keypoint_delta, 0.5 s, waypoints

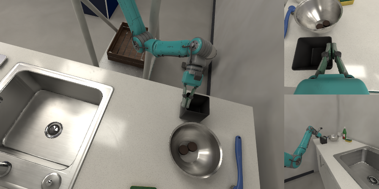R 218 577 278, -17 60 -78, -98 0 21, 2. Camera 1575, 5 87 48, 100 -6 0

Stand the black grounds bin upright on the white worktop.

R500500500527500494472499506
